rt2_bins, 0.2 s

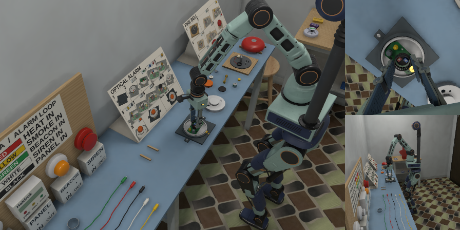R 384 307 861, 0 0 -100, 92 -39 0, 40. Base. Camera -217 1255 2046, 43 -55 -71, -79 -61 -1

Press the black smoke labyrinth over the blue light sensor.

0 128 128 124 128 128 128 197 128 128 128
